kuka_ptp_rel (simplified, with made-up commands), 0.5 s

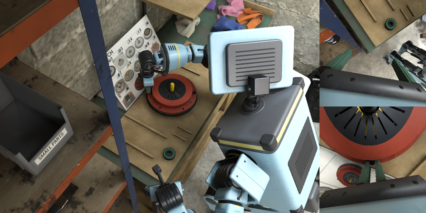R joints 132 -1 -95 47 -80 92 6, 640 -13 71, 0 0 -100, -65 76 0, 14. L joints 149 115 -79 138 119 -93 -16, 289 398 154, 33 -35 -88, -72 -70 0, 110. Torso joints 303. Base. Camera 89 724 1237, 31 -48 -82, -84 -55 0

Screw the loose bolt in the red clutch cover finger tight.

R: PTP_REL {A1 2.02, A2 0.35, A3 -3.38, A4 0.12, A5 3.49, A6 -1.21, A7 35.33}
R: GRIP(0.0)
L: PTP_REL {A1 -0.75, A2 -0.33, A3 1.54, A4 -0.32, A5 0.72, A6 -0.12, A7 0.17}
SET_torso({t1 -4.6})
